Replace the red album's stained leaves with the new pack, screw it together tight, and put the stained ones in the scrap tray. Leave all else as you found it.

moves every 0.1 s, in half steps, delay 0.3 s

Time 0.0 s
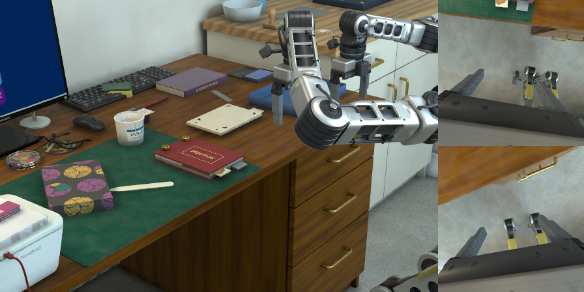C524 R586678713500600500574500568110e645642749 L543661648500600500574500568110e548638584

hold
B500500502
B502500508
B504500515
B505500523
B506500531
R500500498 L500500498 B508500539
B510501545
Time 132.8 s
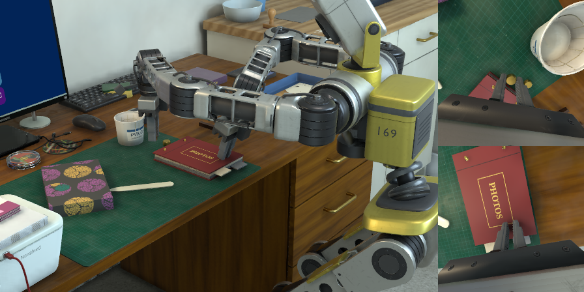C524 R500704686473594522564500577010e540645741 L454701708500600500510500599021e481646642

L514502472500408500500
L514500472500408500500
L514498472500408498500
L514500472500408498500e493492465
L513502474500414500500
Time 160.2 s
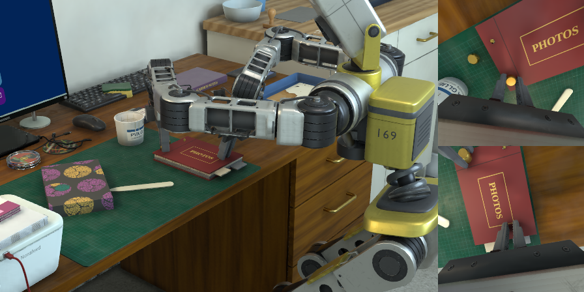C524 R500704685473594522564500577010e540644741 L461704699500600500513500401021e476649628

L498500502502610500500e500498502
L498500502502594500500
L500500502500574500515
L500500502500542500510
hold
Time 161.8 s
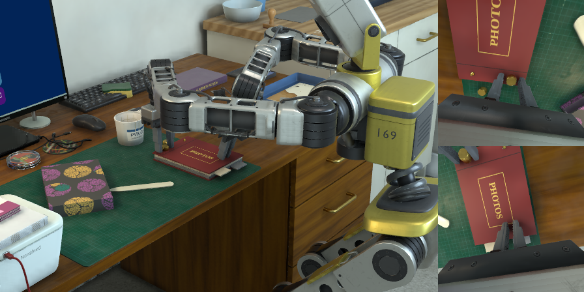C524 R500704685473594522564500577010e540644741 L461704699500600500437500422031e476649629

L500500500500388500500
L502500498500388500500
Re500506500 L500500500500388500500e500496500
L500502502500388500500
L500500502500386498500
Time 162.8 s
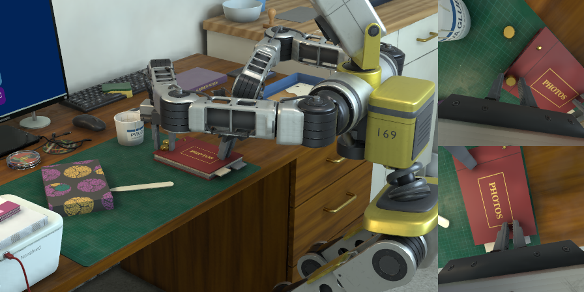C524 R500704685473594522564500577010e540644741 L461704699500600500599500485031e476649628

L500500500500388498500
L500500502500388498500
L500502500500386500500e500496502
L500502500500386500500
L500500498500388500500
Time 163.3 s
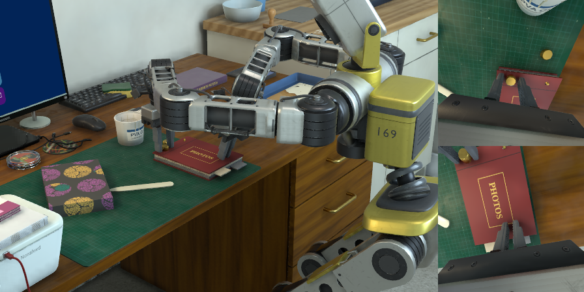C524 R500704685473594522564500577010e540644741 L461704699500600500563500577031e476648628

L498500500500388500500e500496502
L500502500500388500500
L500502500500388500500
L498502500500388500500e500496502
L498500502500390500500
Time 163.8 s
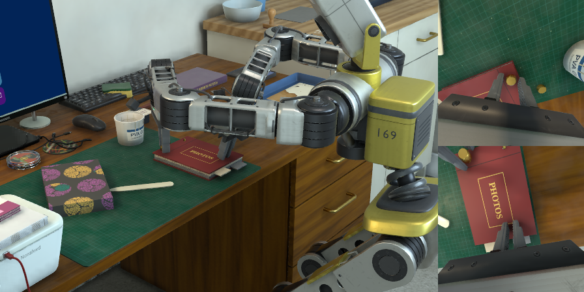C524 R500704685473594522564500577010e540644741 L461704699500600500465500594031e476648628

L498500502500406500500
L500500500500426500500
L500500500500458500500
hold
hold
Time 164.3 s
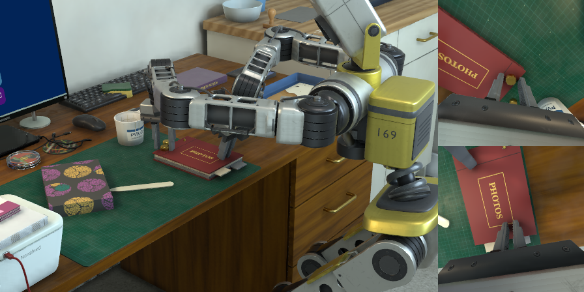C524 R500704685473594522564500577010e540644741 L461704699500600500402500522031e476647629

L500502500500500500469
hold
hold
hold
hold
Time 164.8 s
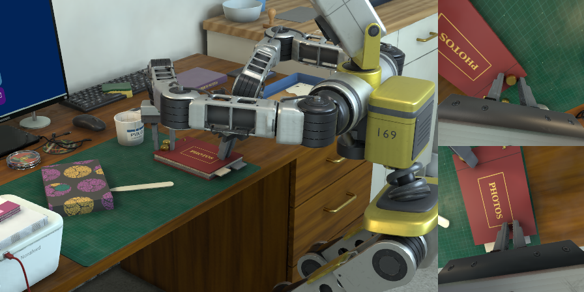C524 R500704685473594522564500577010e540644741 L461704699500600500400500503021e476647629

hold
L500500500500528500500
L500500500500560500500e500496500
L500500500500586500500
L500500498500602500500
L498500498500610500500
L498500498500612500500e500500498
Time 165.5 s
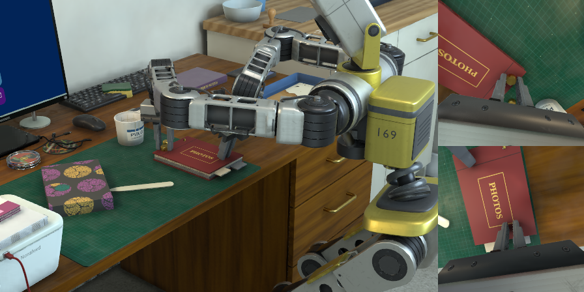C524 R500704685473594522564500577010e540644741 L461704699500600500405500532021e476647629

L498500500500612500500
L498500500500612500500
L498500500500612500500e500498502
L498500500500614500500
L498500500500614500500
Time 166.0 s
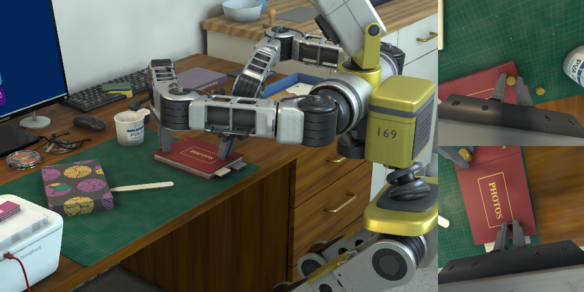C524 R500704685473594522564500577010e540644741 L461704699500600500478500597021e476648628

L498498502500612500500e501498504
L498500502500612500500
L498500502500614500500
L498500502500614500500e500500502
L498500502502614500500
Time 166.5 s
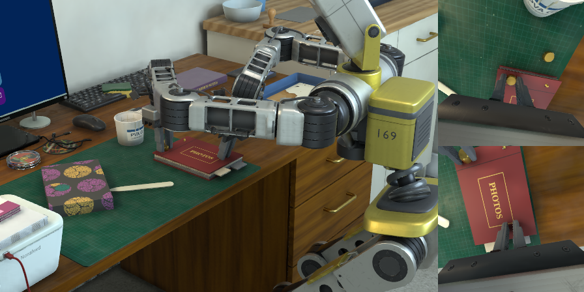C524 R500704685473594522564500577010e540645741 L461704699500600500573500569021e476648628

L498500502502614500500
Re500506500 L498500500500614500500e500498500
L500500500500614500500
L500498500500614500500
L500500500500614500500
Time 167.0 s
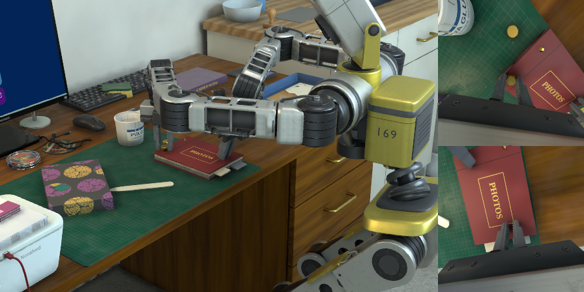C524 R500704685473594522564500577010e540644741 L461704699500600500596500471021e476649628

L500500500500614500500e500498502
L500500500500614500500
L502500500500614500500
L502500500500614500500e500498500
L500500500500614500500
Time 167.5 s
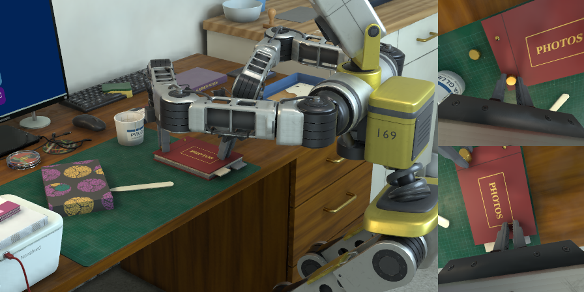C524 R500704685473594522564500577010e540644741 L461704699500600500523500403021e476649628

L500500500500614500500
L500500500500612500500
L500500500500596500500e500496500
L500500500500574500500
L500500500500544500500
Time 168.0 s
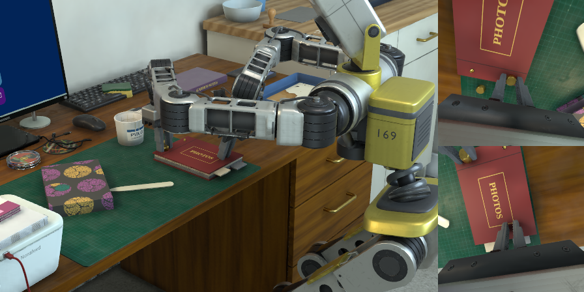C524 R500704685473594522564500577010e540645741 L461704699500600500428500431021e476649628

hold
hold
hold
L500500500500502500519
hold
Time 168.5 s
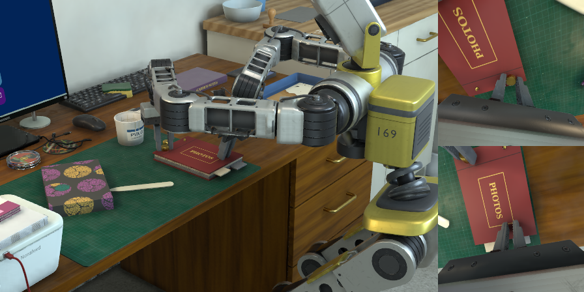C524 R500704685473594522564500577010e540644741 L461704699500600500405500469021e476649628

L498500500500500500500
hold
L500492500
L500474500
L498466502500488500500
L499470504500470500500
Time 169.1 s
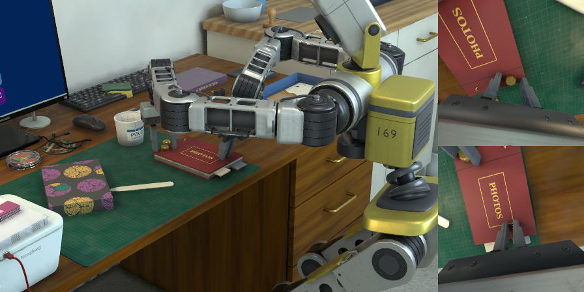C524 R500704685473594522564500577010e540644741 L461704699500600500405500469040e476649628

L499482510500446500500
L500492516500422500500e505492520
L498500518500408500504
L498502518500404500500
L498504518500404500500e507496519
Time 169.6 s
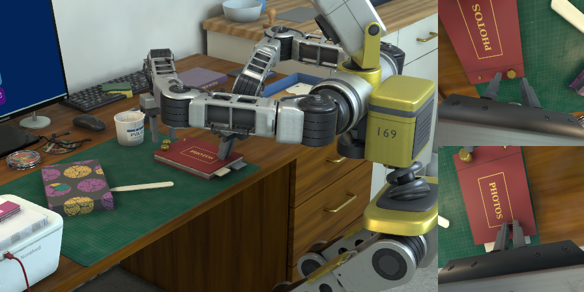C524 R500704685473594522564500577010e540644741 L461697700500600500414500449040e477646630

L499504520500404500500
L498502518500402500500
L499500520500402500500
L498502518500404500500e507496521
L500504518500404500500
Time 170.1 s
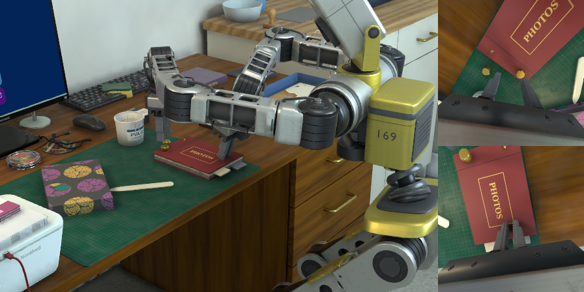C524 R500704685473594522564500577010e540645741 L461698705500600500484500401044e478645635

L500504518500402500500
L503504520500402500500
L500500518500404500500e509496519
L498500518500404500500
L498500518500404500500
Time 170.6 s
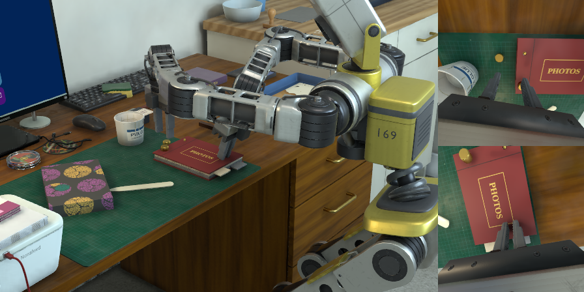C524 R500704685473594522564500577010e540644741 L461698710500600500568500426044e480646641

L500504518500404500500
L500502516500402500500e510496517
L500502516500402500500
L498500518500404500500
L498500518500404500500
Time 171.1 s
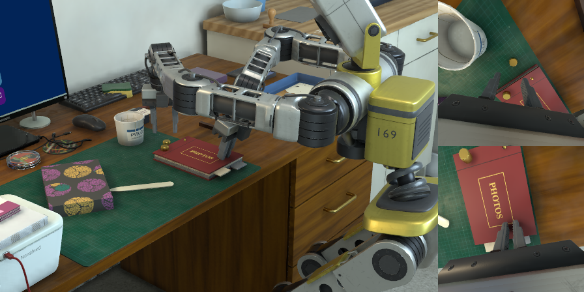C524 R500704685473594522564500577010e540644741 L461698715500600500600500507044e483646647

L500504516500410500500
L500512514500422500500e510500517
L499520510500444500500
L499526506500472502500
L500524502500490500500
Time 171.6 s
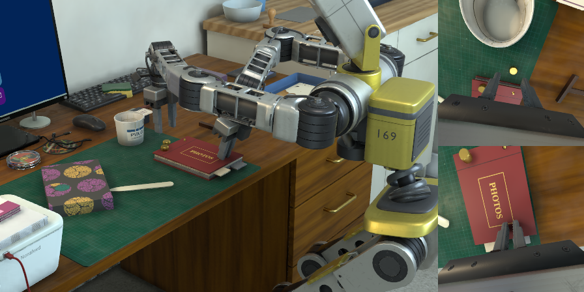C524 R500704685473594522564500577010e540645741 L461698719500600500558500582044e486646652

L500512502
hold
hold
hold
hold
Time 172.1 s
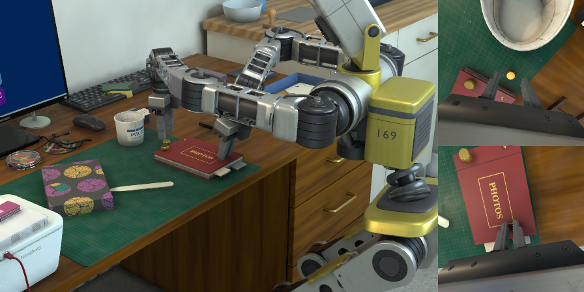C524 R500704685473594522564500577010e540645741 L461703721500600500533500594044e487648654

L500514498
L500526498
L498532500
L498526502
L500516502
hold
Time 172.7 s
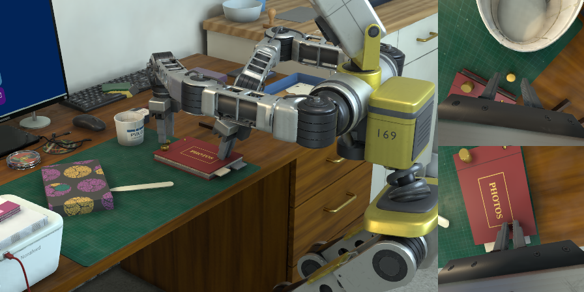C524 R500704685473594522564500577010e540645741 L461707721500600500534500594044e487649654

hold
L500500500500500500460
L500500500500500500460
L498500500500500500464
hold
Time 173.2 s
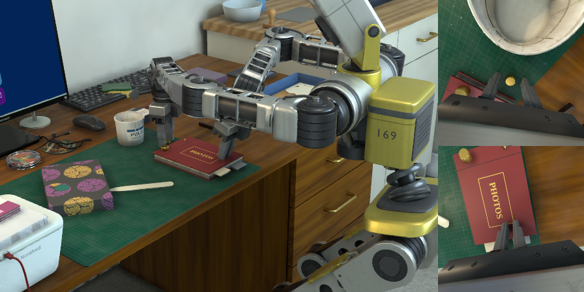C524 R500704685473594522564500577010e540645741 L461710721500600500534500594044e487651654

L500500500
hold
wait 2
L500482500
L500464498500498500500
L501458496500488500500
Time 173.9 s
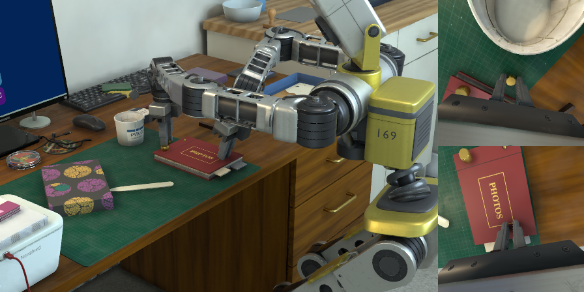C524 R500704685473594522564500577010e540645741 L461710721500600500534500594021e487651654

L505464493500472500500
L514478488500442500500
L522492481500416500500e482486470
L523500479500404500500
L523502479500400500500
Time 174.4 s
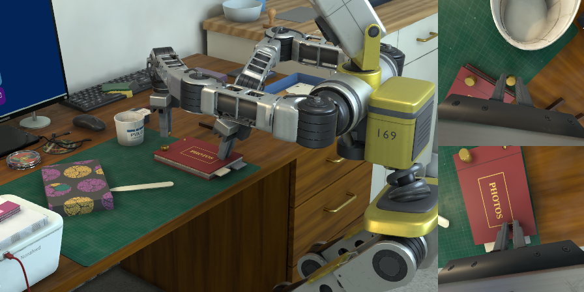C524 R500704685473594522564500577010e540645741 L461702720500600500524500597021e486647652

L525502476500400498500
L525502476500400498500e488490469
L523502479500398498500
L524500481500402500500
L518500485500424500500
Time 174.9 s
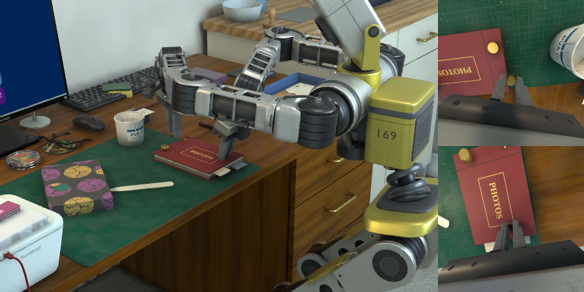C524 R500704685473594522564500577010e540645741 L468701715500600500442500582021e482645644

L511502490500448500500
L505502495500472498500
hold
hold
hold
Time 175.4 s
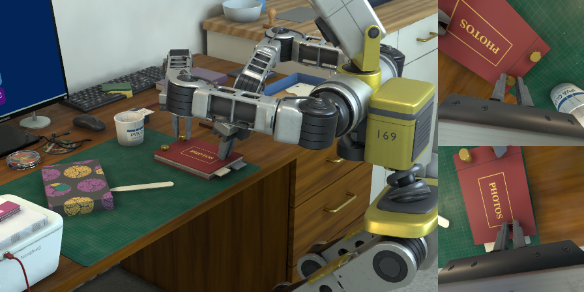C524 R500704685473594522564500577010e540645741 L473701710500600500402500520021e479644638

hold
L501502508
L504502518
L505504520500498502500
L504506516
L501510510
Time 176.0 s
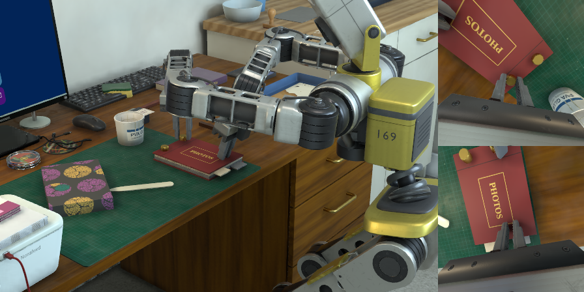C524 R500704685473594522564500577010e540645741 L473701710501600500401500516021e480644639

L499510504
hold
L500504500
hold
hold
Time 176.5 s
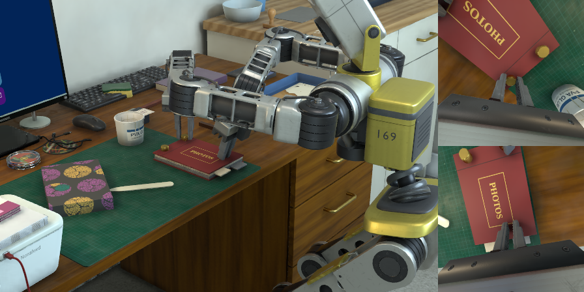C524 R500704685473594522564500577010e540645741 L474703714500600500401500515021e481645642

L500504500500528500500e500494502
L500504500500558500500
L500504500500586500500
L500504500500604500500
L500504500498612500500
L500504500498614500500e501502504
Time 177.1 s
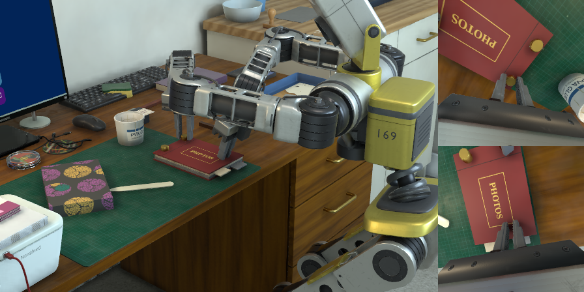C524 R500704685473594522564500577010e540645741 L474703714500600500409499542021e481644642

L500504500500614500500
L502504498500614498500
L502504498498612498500e500502502
Re500510500 L502504498498612500500
L501504496498612500500e500502500
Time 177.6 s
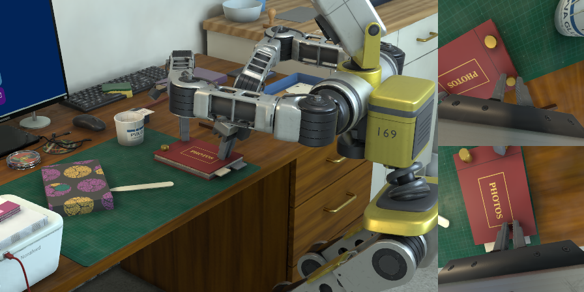C524 R500704685473594522564500577010e540644741 L474703714499600501489499599021e481646642

R500508502 L501504496498614498500
L501504496498614498500
L501504496498612500500e500502498
L501504494498612500500
L499504494496612501500
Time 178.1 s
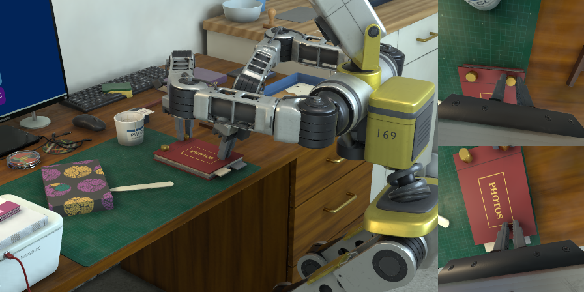C524 R500704685473594522564500577010e540645741 L474703714500600501581499559021e481647642

L499504494496612501500e500502502
L499504494498612500500
L497504494498614500500
L497504494498614500500e500500500
L497504494498612502500
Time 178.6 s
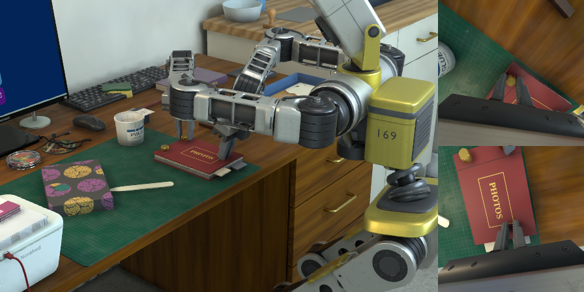C524 R500704685473594522564501577010e540645741 L474703714500600501592500460021e481648642

L495504497498612502500
L495504497498612500500
L495504497500612500500e498498500
Re500502500 L496504499500612500500
L496504499500612502500e500498498
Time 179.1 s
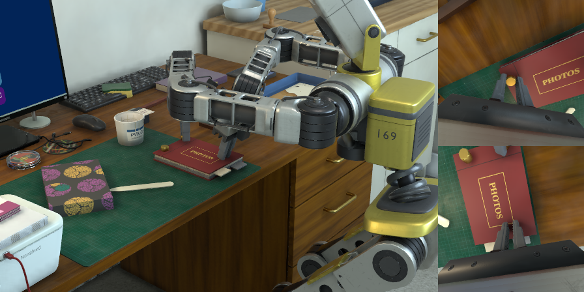C524 R500704685473594522564500577010e540645741 L474703714500600500511500401021e481648642

L496504499500612502500
L498504500500610500500
L498504500500594500500
L498504500500572500500
L498504500500542500500
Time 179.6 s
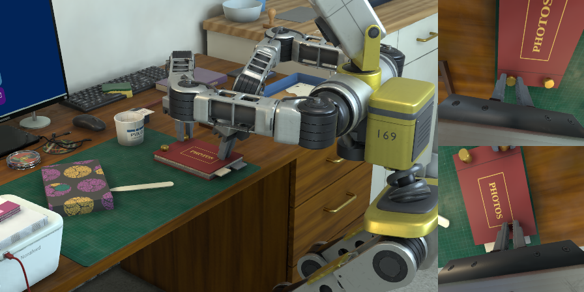C524 R500704685473594522564500577010e540645741 L474703714500600500420500440021e481648642

hold
hold
hold
L500504502500498500515
L500504502500498500510e501494504
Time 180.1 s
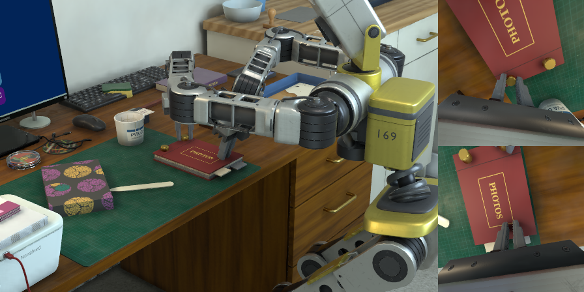C524 R500704685473594522564500577010e540645741 L474703714500600500402500481021e481649642

hold
L498500500500500500500
L498502500500486500500
L500500500500458500500
L500498500500428500500
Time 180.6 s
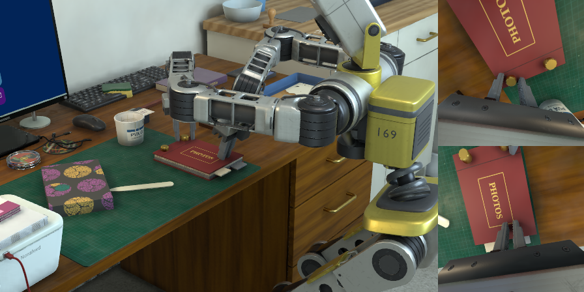C524 R500704685473594522564500577010e540644741 L474704714500600500402500480031e481649642

L500500500500406500500e500496500
L498500500500392500500
L498500500500388500500
L500500500500388500500e500496500
L500500500500388500500
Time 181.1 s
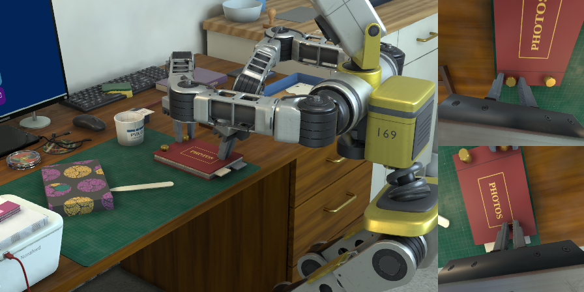C524 R500704685473594522564500577010e540644741 L474704714500600500429500430031e481649642

L500500500500388500500
L500502500500388500500e500498502
L500500500500386500500
L500500500500386500500
L500502500500388498500e501496504
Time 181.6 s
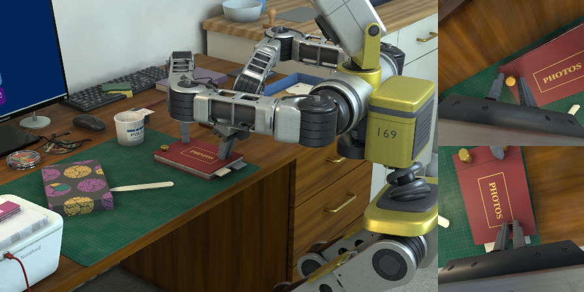C524 R500704685473594522564500577010e540644741 L474704714500600500525500403031e481648642

L500500500500388498500
L500500500500388500500
L500502500500388500500
L498500500500388500500e501494504
L498500500500386500500
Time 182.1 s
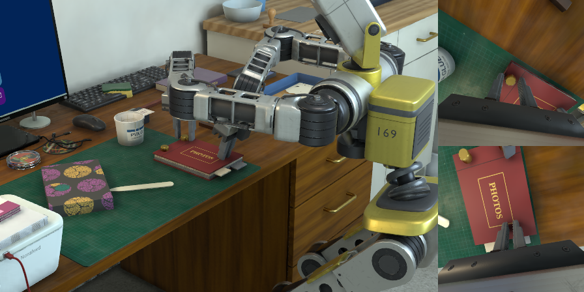C524 R500704685473594522564500577010e540644741 L474703714500600500596500473031e481647642

L500500500500386500500
L500502500500388498500e502496500
L500500500500388498500
L500498500500388500500
L500498500500388500500
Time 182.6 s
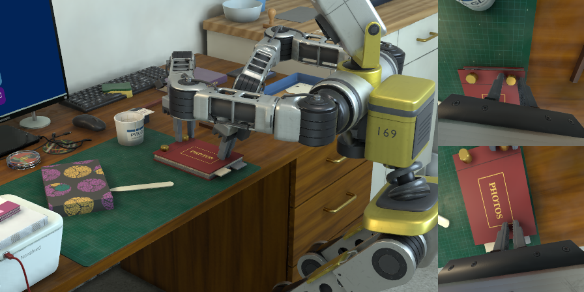C524 R500704685473594522564500577010e540644741 L474703714500600500572500570031e481647642

L498502500500388500500e500492500
L498502500500388500500
L500500502500388500500
L500502500500386500500
L498500500500386500500
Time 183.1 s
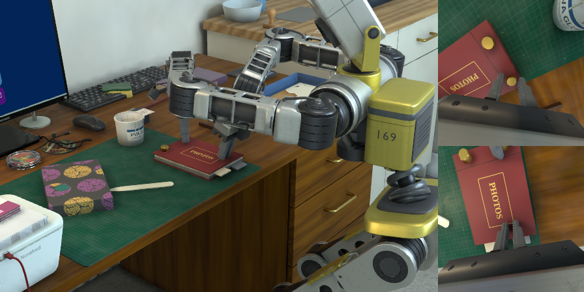C524 R500704685473594522564500577010e540645741 L474703714500600500476500597031e481646642

L500500500500398500500e500492500
L500500500500416500500
L500500500500444500500
L500502500500474500500
hold
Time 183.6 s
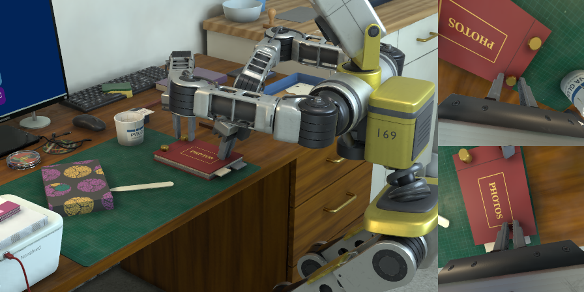C524 R500704685473594522564500577010e540645741 L474703714500600500406500533031e481645642

hold
L498500500500500500469
hold
hold
hold
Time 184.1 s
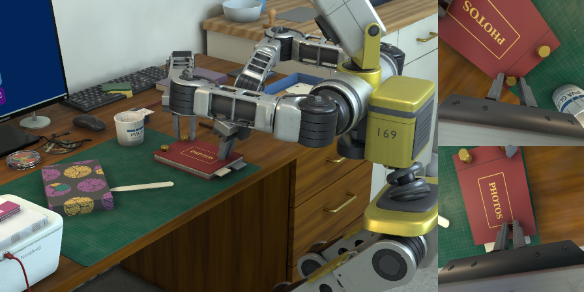C524 R500704685473594522564500577010e540644741 L474703714500600500401500515031e481645642

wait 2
L500502500500528500500
L500502500500560500500
L500500500500586500500
L500500500500602500500e500500500
L500500500500610500500
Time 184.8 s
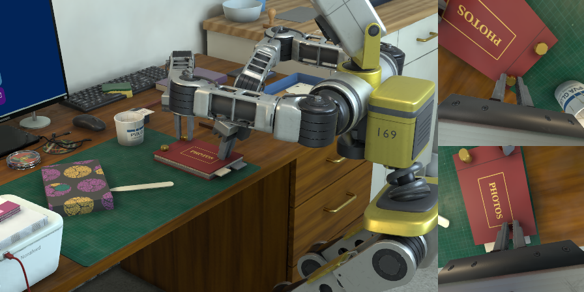C524 R500704685473594522564500577010e540644741 L474703714500600500404500529021e481645642

L500502500500612500500
L500502500500612500500e500500500
L502502500500612500500
L502502500500614500500
L502500498500614498500
